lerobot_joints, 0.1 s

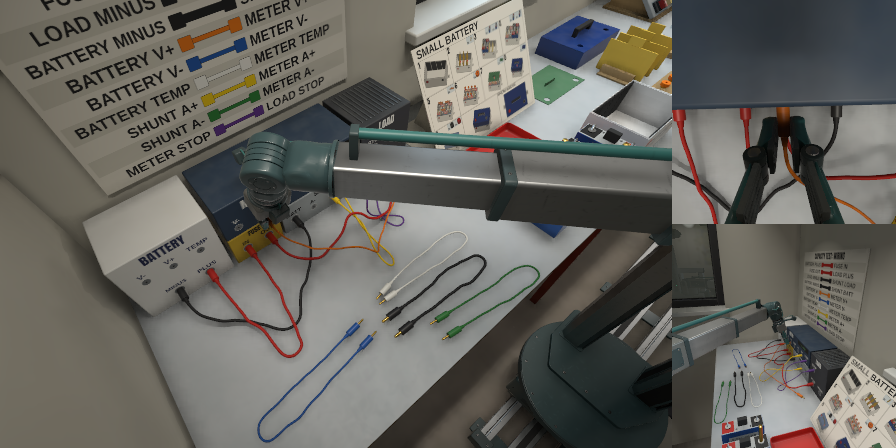R joints 46 92 201 201 -14 -76 45, 647 -705 123, 1 -36 -93, -100 -1 0, 11. Torso joints 680. Base. Camera 789 -235 700, -33 -51 -80, -79 61 -6
{"j1.pos": 46.4, "j2.pos": 91.6, "j3.pos": 201.3, "j4.pos": 201.3, "j5.pos": -14.4, "j6.pos": -76.2, "j7.pos": 44.7, "grip.pos": 11, "t1.pos": 680.0, "forward.pos": 0.0, "left.pos": 0.0, "turn_left.pos": 0.0}

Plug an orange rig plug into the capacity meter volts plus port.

{"j1.pos": 47.0, "j2.pos": 91.5, "j3.pos": 205.1, "j4.pos": 205.1, "j5.pos": -14.8, "j6.pos": -75.9, "j7.pos": 44.6, "grip.pos": 0, "t1.pos": 679.9, "forward.pos": -0.1, "left.pos": 0.0, "turn_left.pos": 0.0}
